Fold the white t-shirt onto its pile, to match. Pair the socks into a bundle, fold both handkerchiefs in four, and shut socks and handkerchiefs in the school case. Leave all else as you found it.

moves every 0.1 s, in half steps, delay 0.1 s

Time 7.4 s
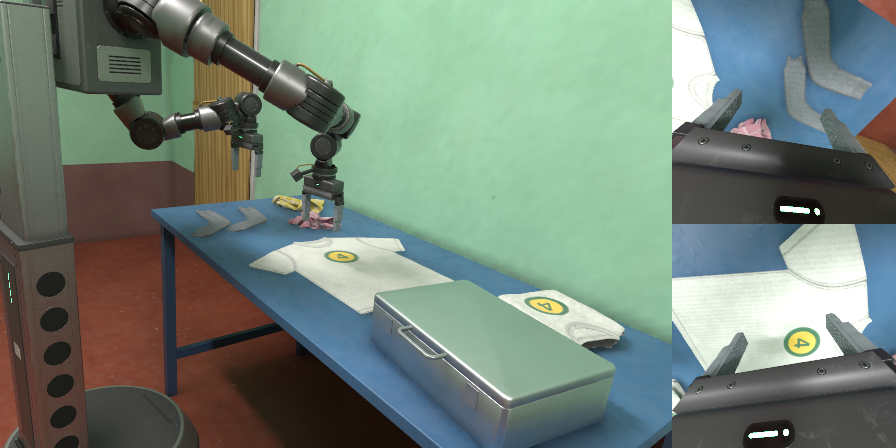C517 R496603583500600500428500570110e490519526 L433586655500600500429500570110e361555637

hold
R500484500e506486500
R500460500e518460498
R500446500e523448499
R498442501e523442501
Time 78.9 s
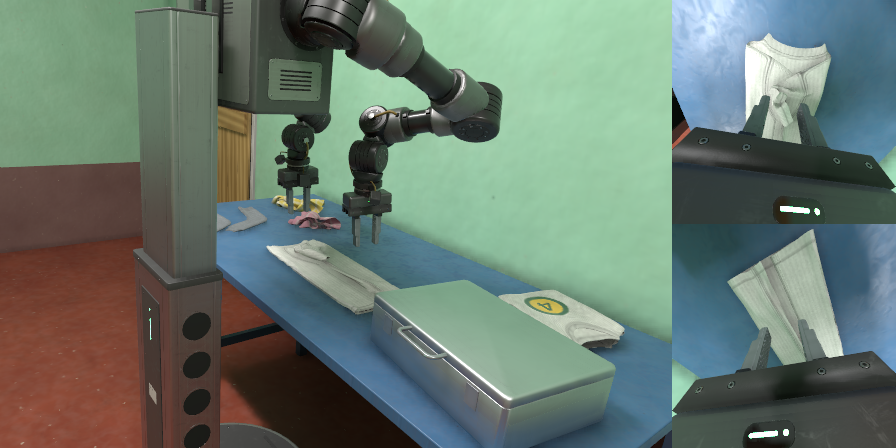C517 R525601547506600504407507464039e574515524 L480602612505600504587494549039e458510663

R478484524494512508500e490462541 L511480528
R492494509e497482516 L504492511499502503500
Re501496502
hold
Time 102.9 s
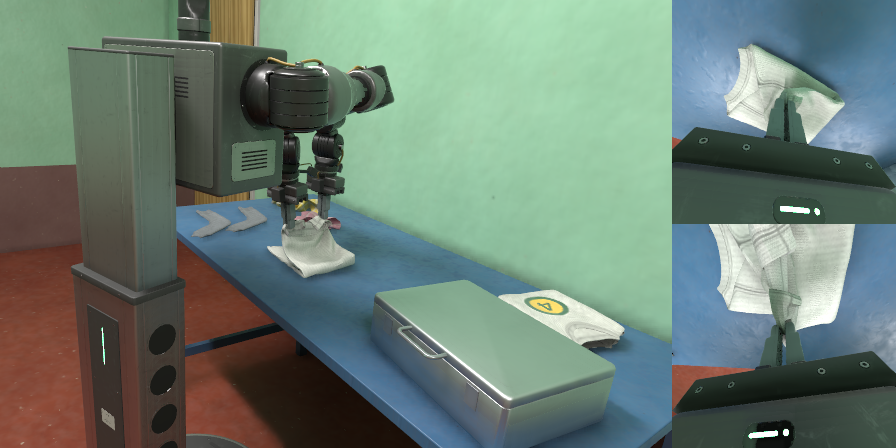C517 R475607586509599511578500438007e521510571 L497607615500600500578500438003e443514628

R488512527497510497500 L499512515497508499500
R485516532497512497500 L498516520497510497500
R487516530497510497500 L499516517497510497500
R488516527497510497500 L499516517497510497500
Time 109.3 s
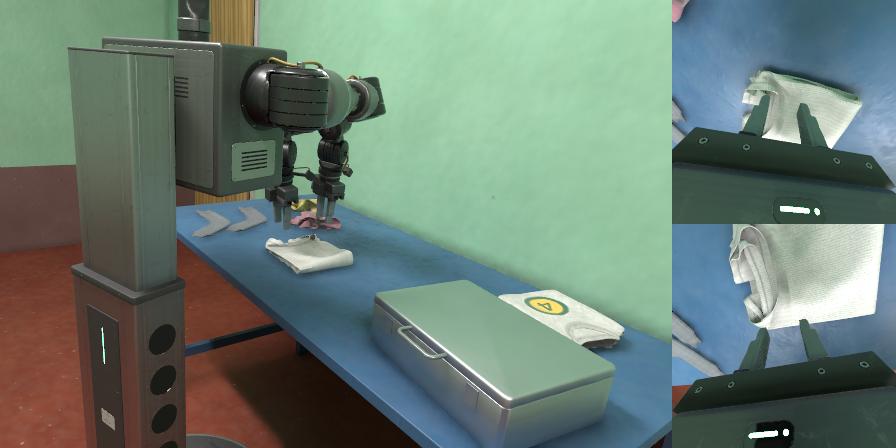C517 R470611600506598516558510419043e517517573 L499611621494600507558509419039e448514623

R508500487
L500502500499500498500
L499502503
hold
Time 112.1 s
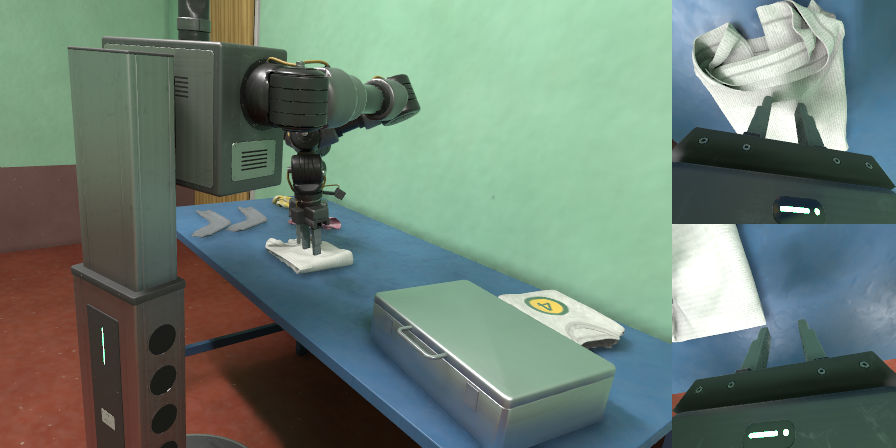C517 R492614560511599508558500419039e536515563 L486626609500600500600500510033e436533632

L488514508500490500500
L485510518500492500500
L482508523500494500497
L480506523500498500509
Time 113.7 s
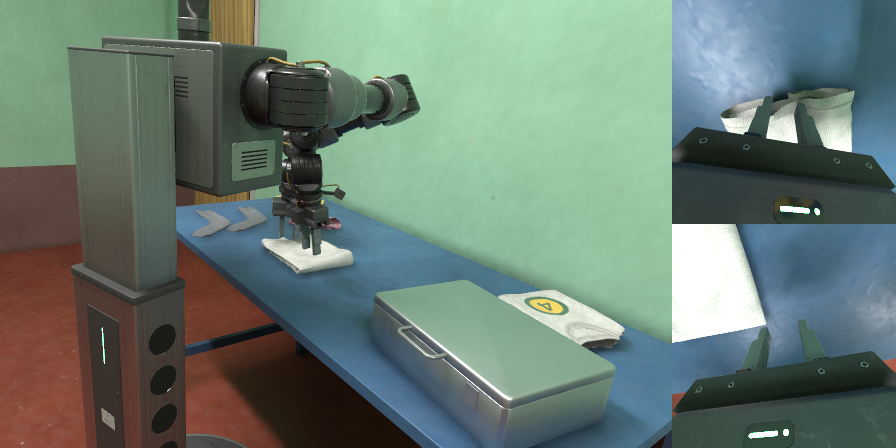C517 R492614560511599508558500419039e536515563 L471631629496600506598503518032e423534640

L491498511
L496490506
L499480504500504500500
L502470506500508500500
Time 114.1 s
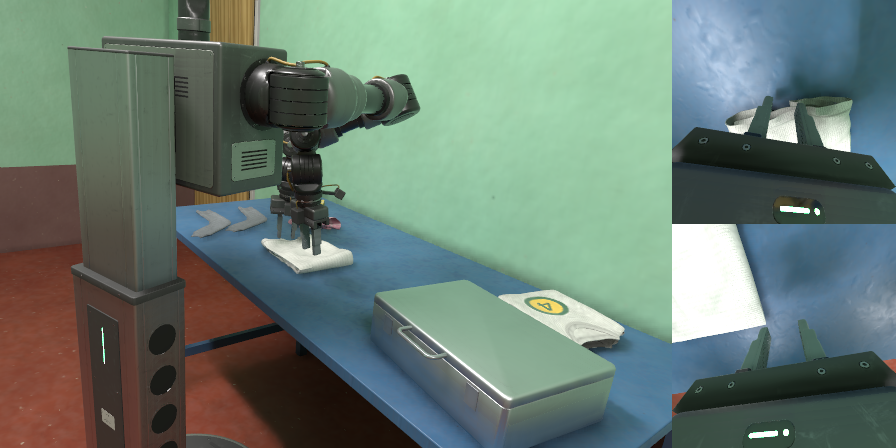C517 R492614560511599508558500419039e536515563 L469629631495600507598504518032e422533641

L504464505501510502500e506460504
L508462499498512501500
L517464494498516501505
L525464487496520499500
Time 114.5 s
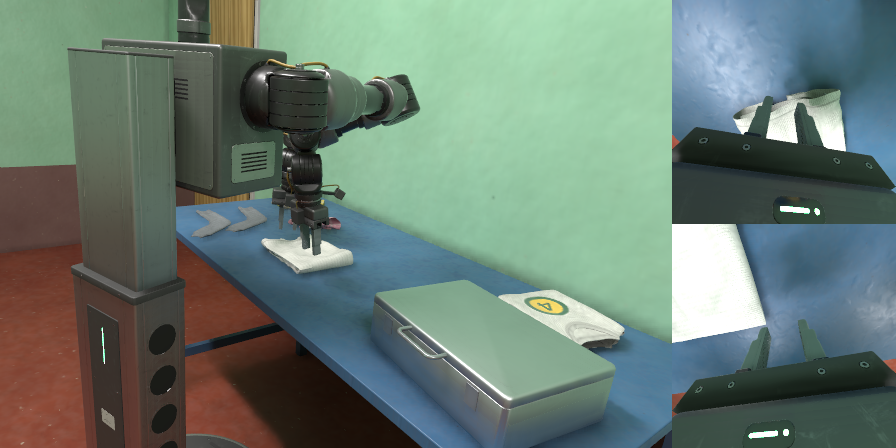C517 R492614560511599508558500419039e536515563 L471621631495600507600504508032e423525642

L533466479496526499504
L541464472495530497500
L544466469493530498500e532464481
L531478479496520499500
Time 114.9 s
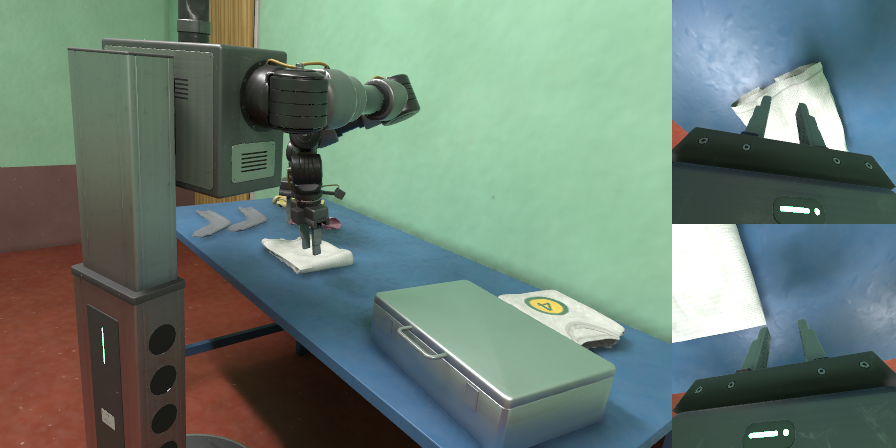C517 R492614560511599508558500419039e536515563 L478615627498600504599503490036e427521640

hold
hold
hold
hold
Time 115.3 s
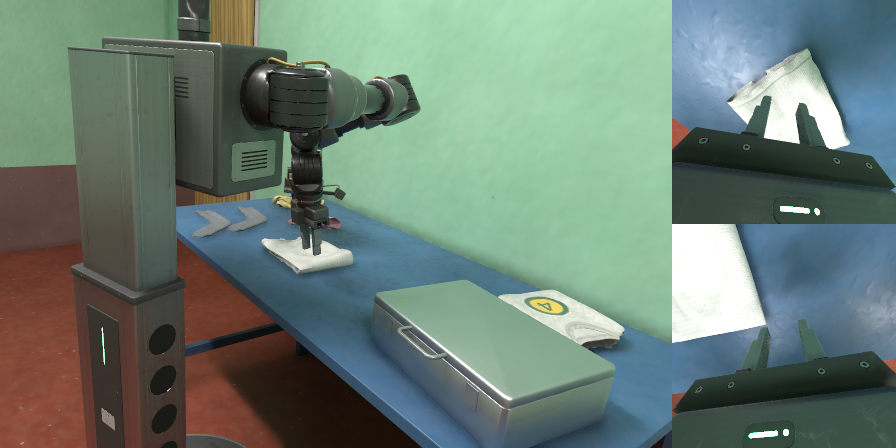C517 R492614560511599508558500419039e536515563 L481613625498600503599503484036e430517638

hold
hold
R498500501501500497500 L518500486499514498500
R496502501503500495503 L534500474501528497500
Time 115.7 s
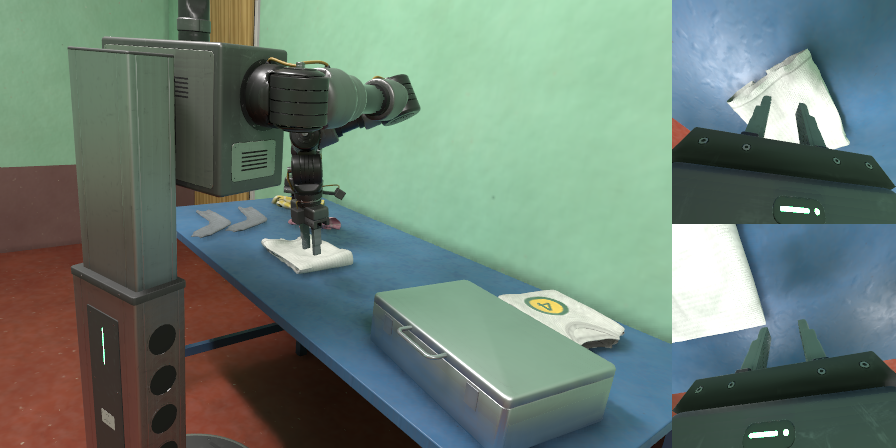C517 R492614560511599508558500419039e536515563 L481613625498600503598503483036e430517638

R494502502504500494500e468494519 L541500470501532497500
R497504503504500494497e466488519 L541500470501530497500
R495504504e472488518 L540500468501528496500
R495504504503500497500e477496514 L539500470501528496500
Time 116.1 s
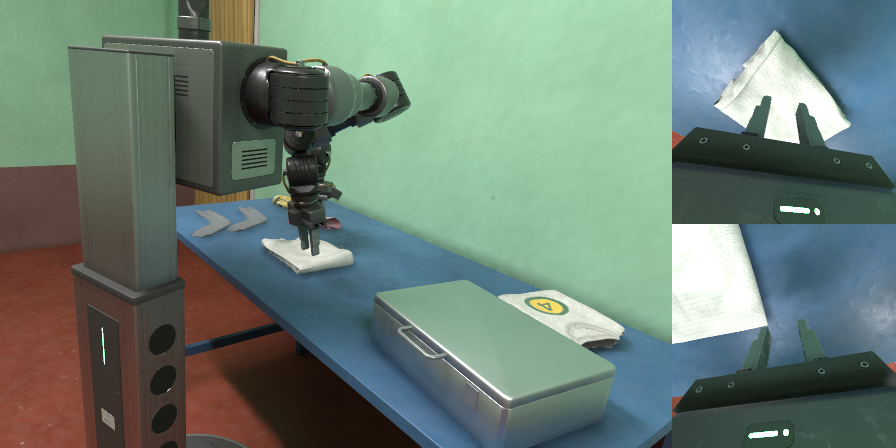C517 R491615560515598511558500419037e529514567 L491613617501600503591500459036e438517632

R496504506503500495500e478506511 L537502473501528497500
R496502506503500495500e480508511 L536500474501526497500
R495506504503500497500e482508508 L533502472501524497500
R497506505503500497500 L531502473501522497500
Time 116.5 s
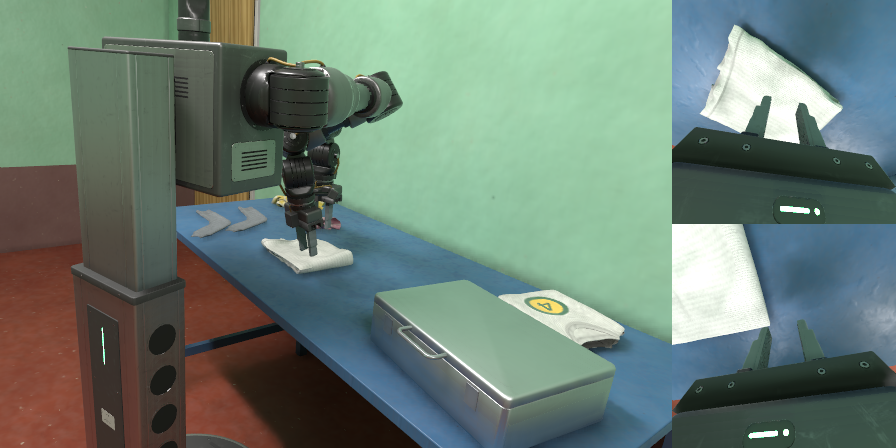C517 R490616561518598513558500419037e526515569 L497613612503600504582499443036e443517628

R496506506501500497503 L529502474501520497500
R496506506501500497500 L530502475501518497500
R496508506 L528504476501518497500
R496508506 L526504477501516497500
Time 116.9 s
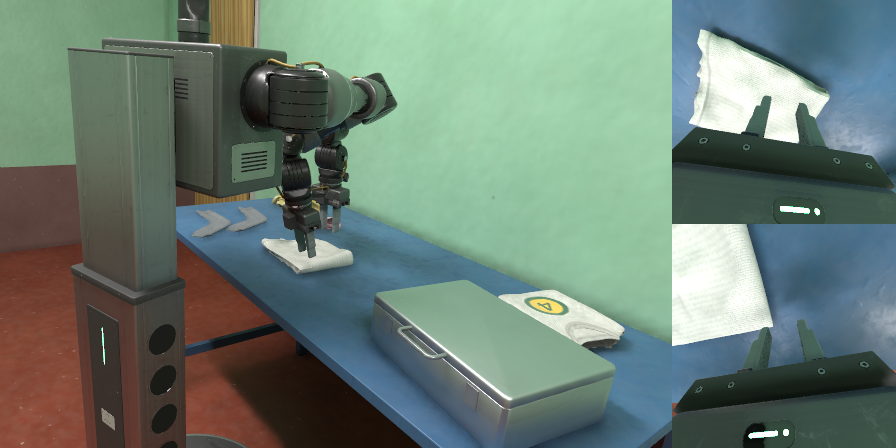C517 R489617562520597514558500419037e523516570 L504614607505600504573499432036e448517623

R496508506500500500503 L524502477502514499500
R496508506500500500503 L520504479502512499500
R496508508500500500503 L518504479502510499500
R496508508500500500495 L518504479501510497500
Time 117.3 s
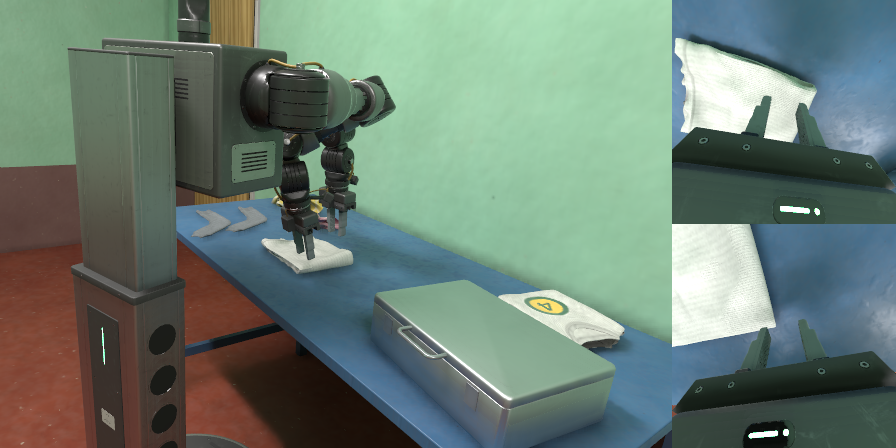C517 R488619564520597514558500419040e522518571 L509615602506600504566499425036e453518617

R497510509 L517506480501508497500
R499512509 L515510480502506499500
R499512509500500500506 L515514482502504499500
R497512511 L515516482502504499500
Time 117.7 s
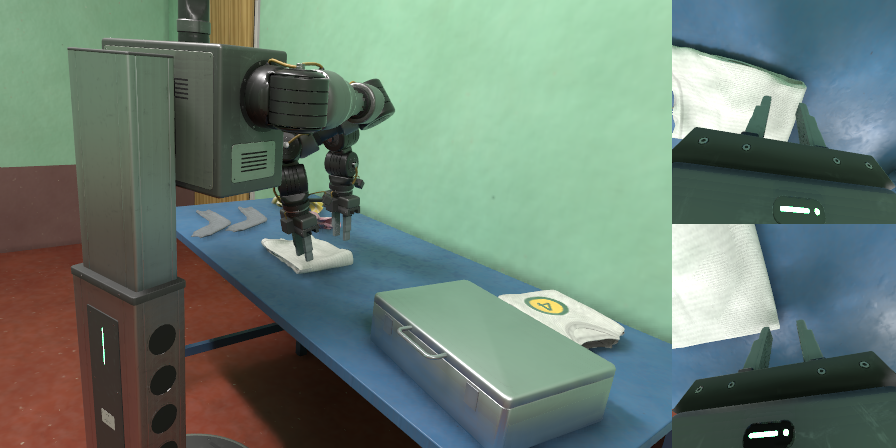C517 R488621566520597514558500419035e522519571 L512617598507600505562500421036e456519613

R497512511 L513520483502504499500
R497514511 L511524484502504499500
R497514511 L512526485499504498500e504532486
R498514513 L513526487499504498500e504538486
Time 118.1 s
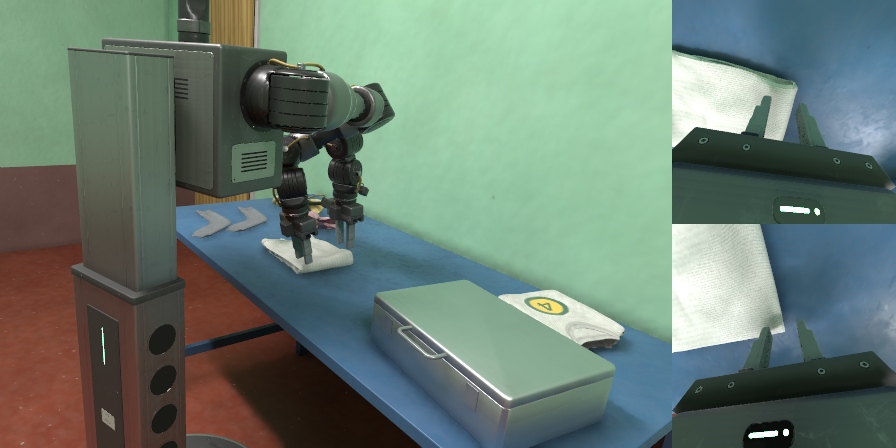C517 R487624569520597514558500419035e522522570 L516622594508599506559500419036e459524608

R498516513 L509530489e503540484
R500516513 L506528487e505534484
L504516492
R499502503
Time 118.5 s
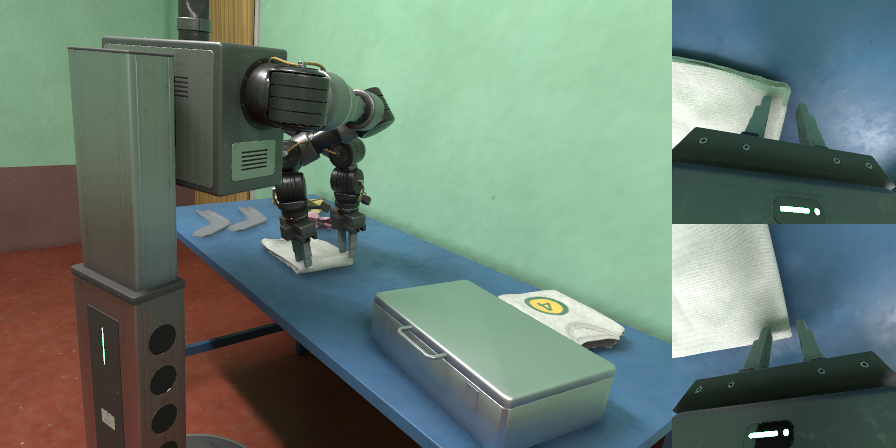C517 R488627571520597514558500419035e522525570 L517627592508599505558500419036e459531605

L500500500502500499500
hold
hold
R500506500 L499506503
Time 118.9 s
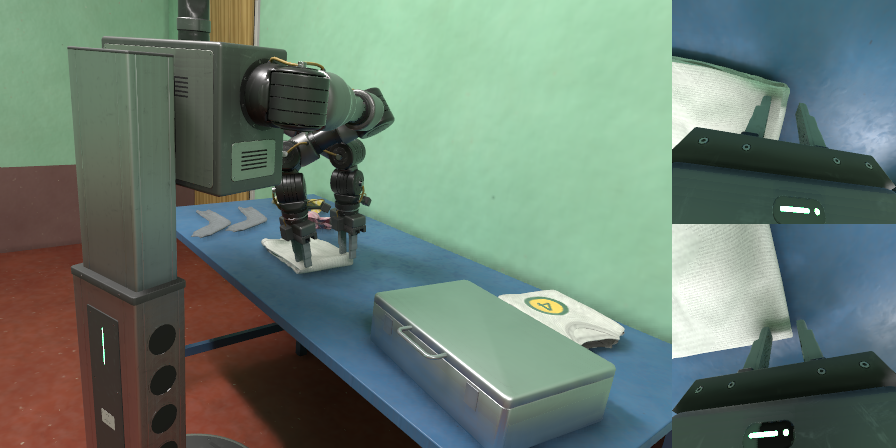C517 R487627571520597514558500419035e522525570 L517627592509599506558500419036e460531604

R501512502 L497514505
R503514503 L498516507
R503514503 L500516506
R501514502 L499516504
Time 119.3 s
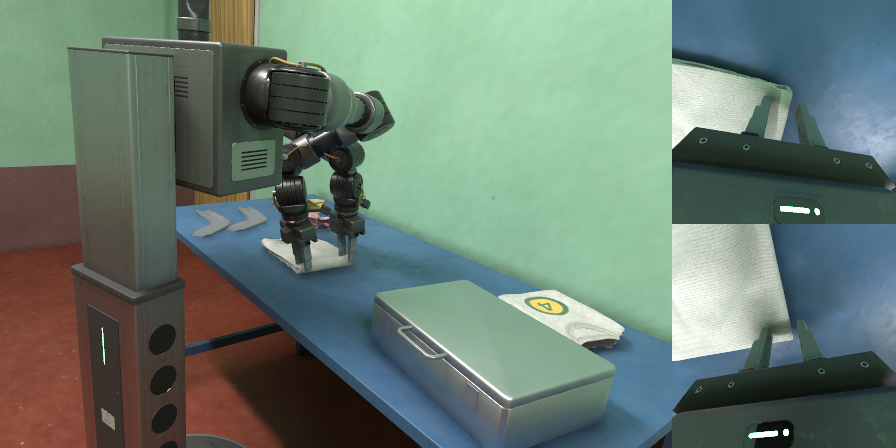C517 R488630572520597514558500419035e522526570 L517630593509599506558500419036e459532604

R501514502 L499514504
L499508504
L499504503
R500500500
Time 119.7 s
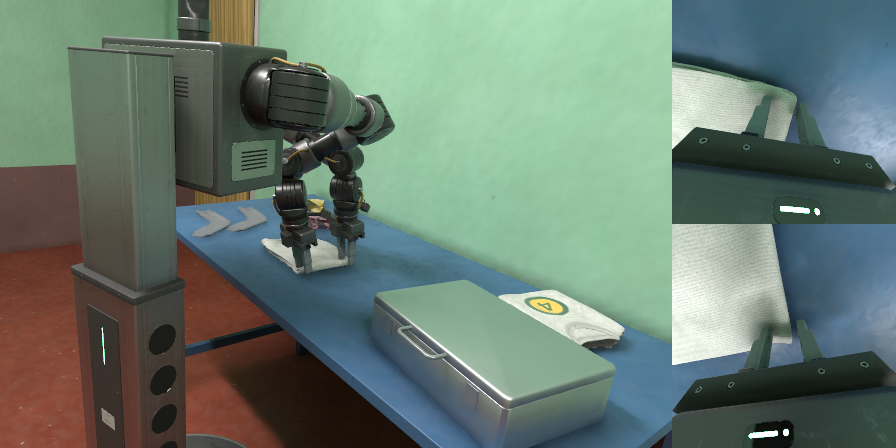C517 R488632572520597514558500419035e523529569 L517632594509599506558500419036e459534604

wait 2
R500502500 L500502500
L500504500
R501504502 L500504500
R501502502500500500496 L500502500498500501496
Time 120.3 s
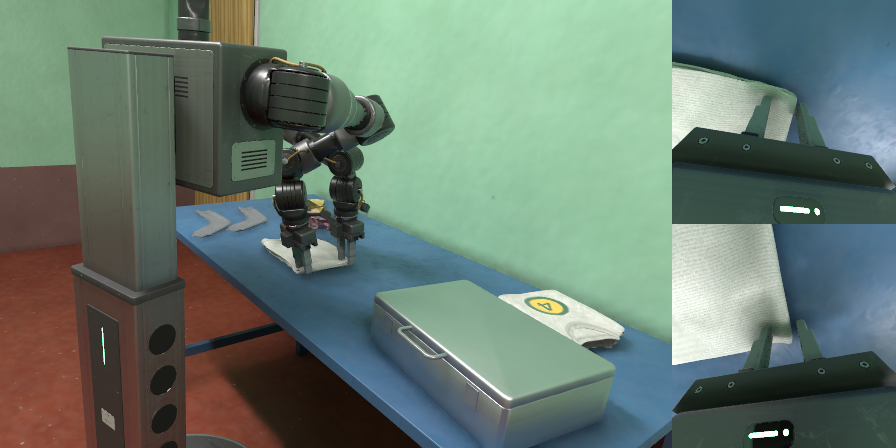C517 R488632572520597514558500419035e523529569 L517633594509599506558500419035e459535604

R501502502 L501504502
R499502503500500500493 L499504503500500500493
L498504501
R499504503500500500496 L498504501500500500496
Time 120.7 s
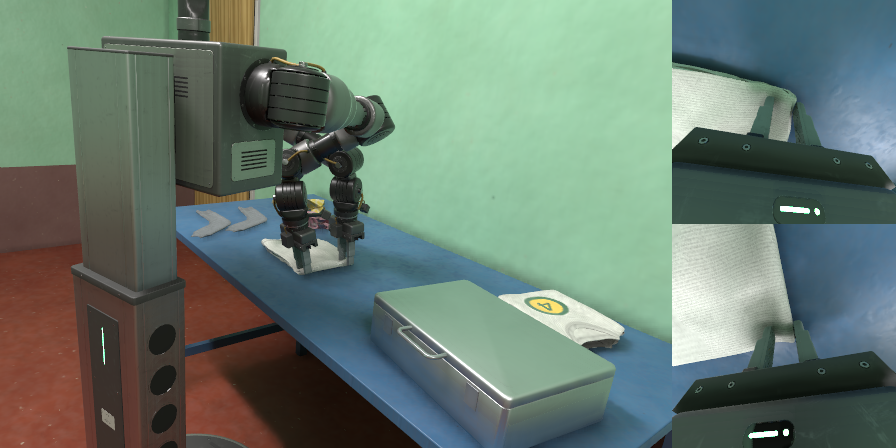C517 R488633572520597514558500419028e523529569 L517633594508599506558500419028e459535604

L499504503
R501502502500500500497 L501506502500500500496
R499502503 L499506503
R499504503500502500496 L500504500500500500496
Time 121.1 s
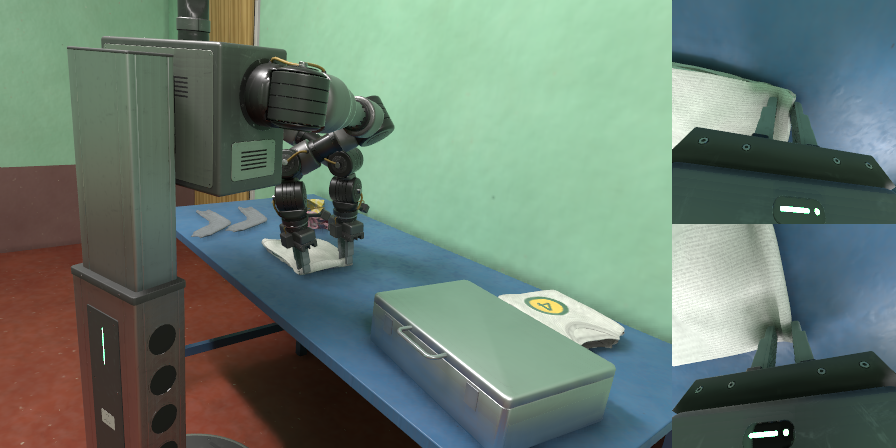C517 R487633573520597514558500419021e522529569 L516633595508599506558500419021e459535604

R499504503 L501506502
R501504502500500500495 L499506503497500499495
R499504503
R499504504500500500496 L499506503500500500496
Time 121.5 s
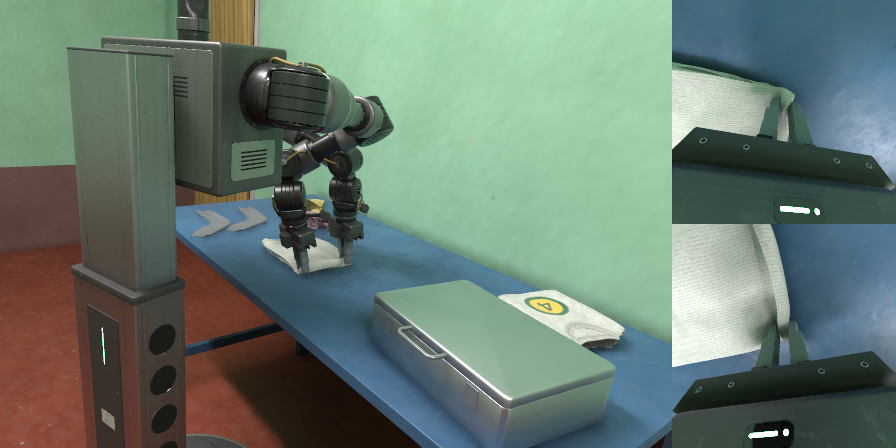C517 R487633573520597514558500419014e522530569 L516633595508599506558500419014e458535605

R499504504 L499506503
R501504502500500500497 L497506505500500500496
R499506503
R499506504500500500497 L497506505500500500497
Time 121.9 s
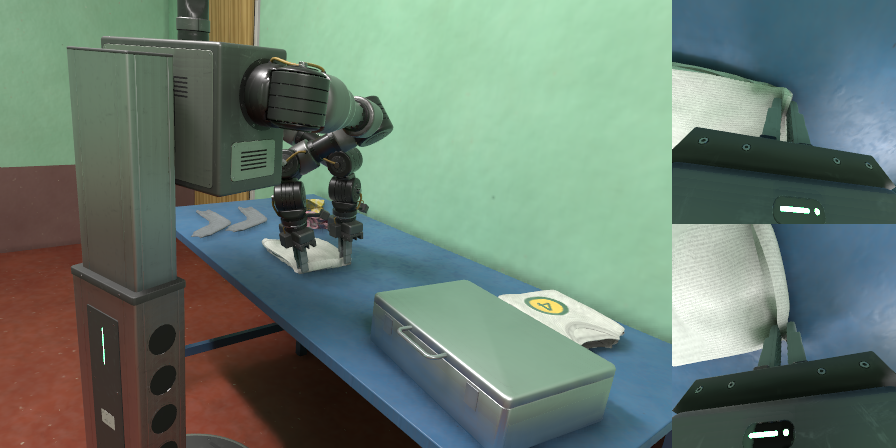C517 R487633573520597515558500419010e522530569 L516633595508599506558500419009e458535605

R499504504 L497506505
L498506507
R501504504
R499504504 L497506505
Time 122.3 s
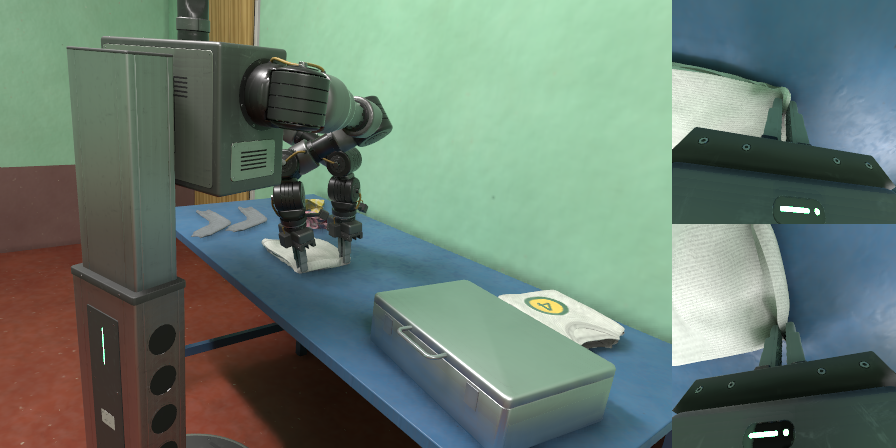C517 R487633574520597515558501419008e521530570 L516633595509599506558500418007e458535605

hold
R501506502
hold
hold
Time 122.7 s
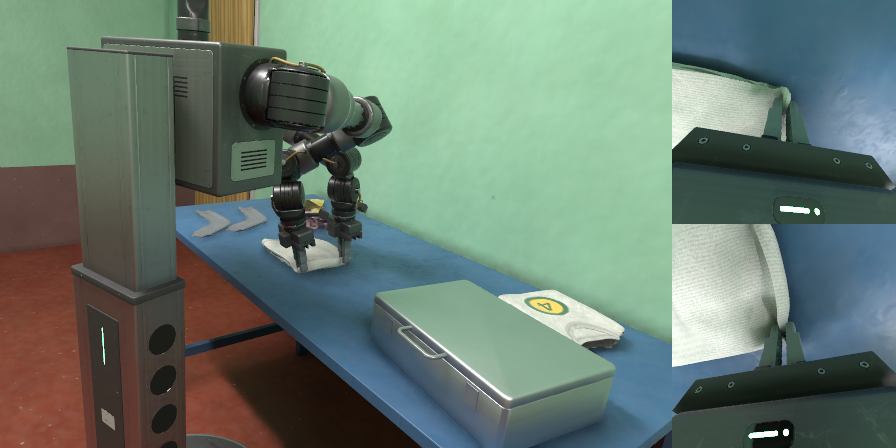C517 R486633574520597515558500419008e521530570 L515633596509599506558500419007e458535606

R501504502
R501496502498500501500 L499498504
R499488503 L497490505
R497482505 L498482507
R496476506 L496476506
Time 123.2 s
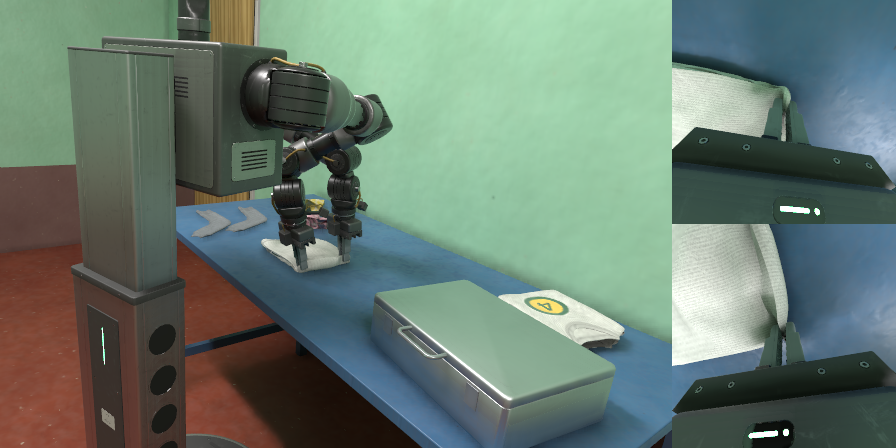C517 R486632575520597514558500419007e521529570 L515632596508599506558500419007e458534606

R496472506 L494472506
R494472506 L494472506
R493470511 L494470508
R491468511 L493468511
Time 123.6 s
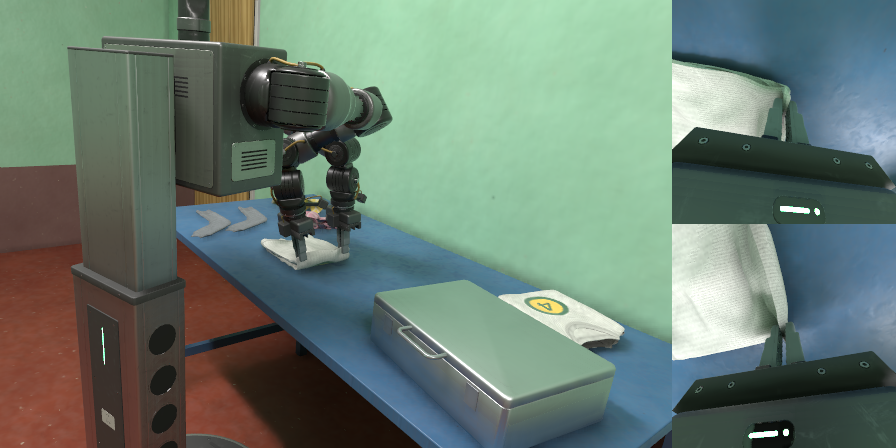C517 R485626576520597514558500419007e521524571 L514626598509599506558500418007e457530610

R490464514499500498500 L490462516
R485460518 L487460517
R484458522501500497500 L483458520
R483458525 L482458523
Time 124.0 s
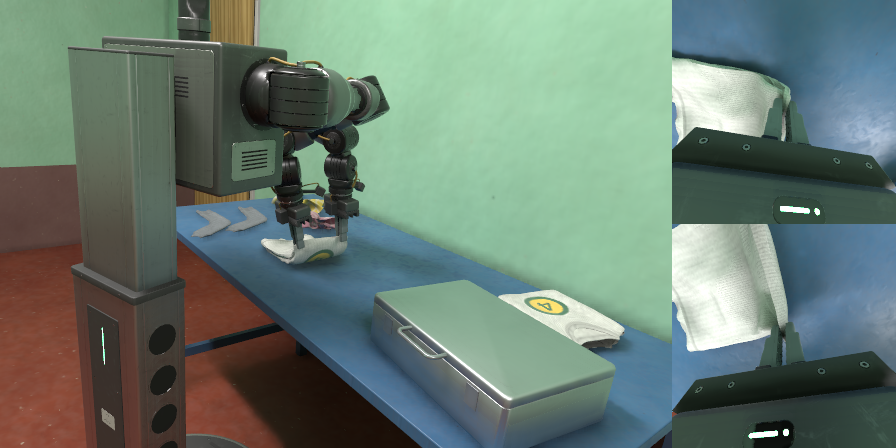C517 R483618580520597514558500419007e518517572 L512618601509599506558500419007e454524615

R481454525e469444508 L481454525501500497500
R481454525502500499500e461430509 L481454525
R481452525501500497500 L481452525
R481452525 L483450525
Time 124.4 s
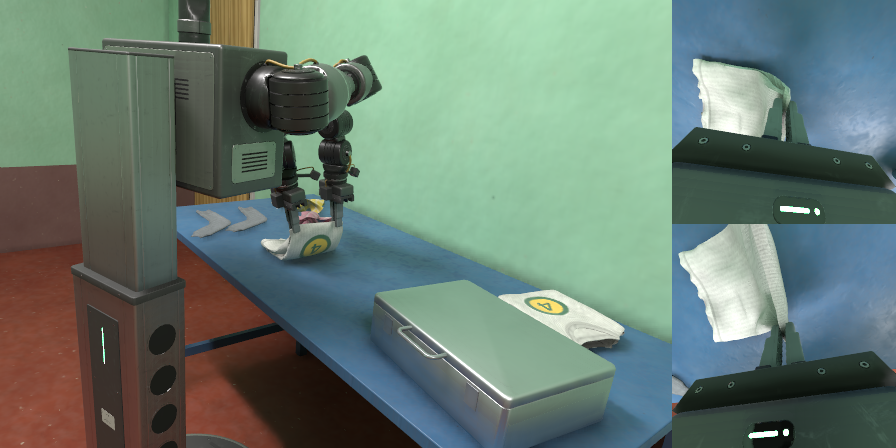C517 R479608585522596515558500419007e512506574 L508608607510599507558500419007e449518622

R482454523501500497500 L482456523502500499500
R487454523 L485456524
R486456521 L486456521e482454514
R487456517 L487456519501500497500e484446509
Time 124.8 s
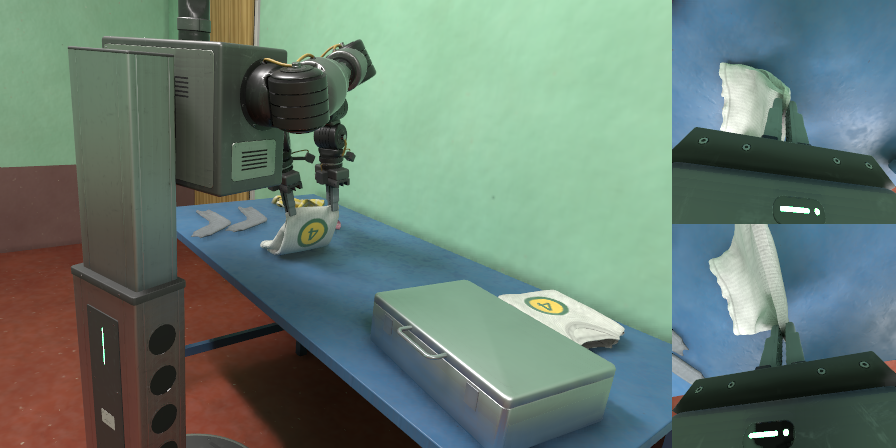C517 R475598590523596516558500418007e508497574 L504598612511599508558500419007e444510627

R490456514501500497500 L489456516e482454510
R491458511e477452493 L488458515e482464510
R492460513501498497500e475442489 L490458516
R492458515e479450488 L491458518501498497500
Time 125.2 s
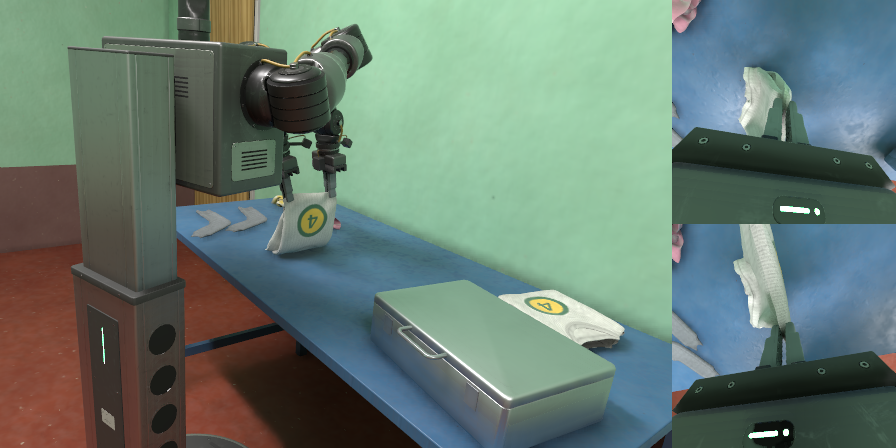C517 R473588594525595517558499419007e504486572 L502588616512599508558500419007e440499629

R494458513501498497500 L490458516
R494460513501498497500 L492460515502498499500
R496460512501498497500 L496460514501498497500e487464500
R497460511501498497500 L496462514501496497500e485458499
